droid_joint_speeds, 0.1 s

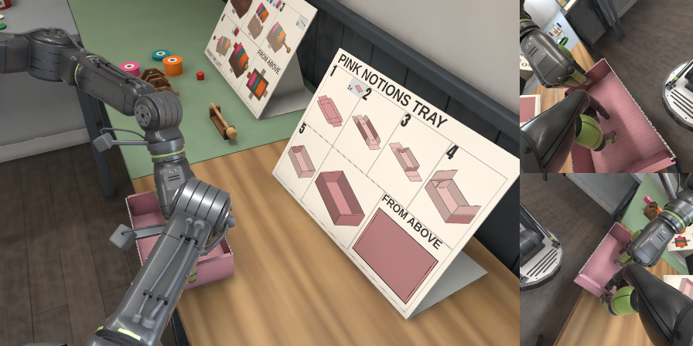R joints 56 45 -64 99 84 -73 -41, 440 -157 820, -1 -17 -99, 6 98 -17, 0, tips 15 45 123, 16 60 124, 6 44 64, -10 42 57, -22 41 52. L joints 68 20 -83 84 85 -62 -34, 450 -24 801, 1 14 -99, 7 99 14, 14, tips 15 -26 125, 15 -66 126, 6 -44 74, -10 -40 66, -21 -39 60. Torso joints 386. Base. Camera 339 -647 1446, 32 70 -64, 91 -42 0

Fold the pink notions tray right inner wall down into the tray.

[0.00, 0.00, 0.00, 0.01, 0.00, 0.00, 0.00, 1.00, 0.000, 0.000, 0.000, 0.000, 0.000, 0.000, 0.000, 0.000, 0.000, 0.000, 0.000, 0.000, 0.000, 0.000, 0.000, 0.00, 0.00, 0.00, 0.01, 0.00, 0.00, 0.01, 0.79, 0.000, 0.000, 0.000, 0.000, 0.000, 0.000, 0.000, 0.000, 0.000, 0.000, 0.000, 0.000, 0.000, 0.000, 0.000, 0.000, 0.000, 0.000, 0.00]
